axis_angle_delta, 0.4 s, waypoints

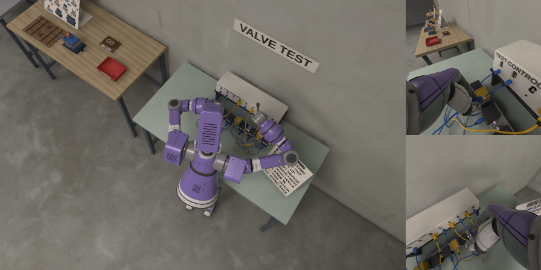R 421 -199 412, 30 55 -78, 38 -82 -43, 15, tips 15 26 124, 15 68 125, 7 44 74, -10 40 66. L 516 74 216, 29 -31 -90, -39 -90 19, 2, tips 17 -34 124, 16 -57 125, 6 -45 63, -10 -43 56. Base. Camera -589 -161 2198, 39 12 -91, 34 -94 2

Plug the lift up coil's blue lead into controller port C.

right position: 0.0 0.0 0.0; rotation: 0.90 0.05 0.43 0.1; gripper: 1.5; thumb: 0.0 -0.1 0.0; index: 0.0 0.1 0.0; middle: 0.0 0.0 0.0; ring: 0.0 0.0 -0.1
left position: 6.3 -6.1 -2.8; rotation: 0.22 0.07 0.97 14.2; gripper: 0.0; thumb: 0.3 -2.3 -0.9; index: 0.4 2.1 -0.9; middle: 0.0 0.0 0.0; ring: 0.0 0.1 0.0
base: 0.0 0.0 0.0
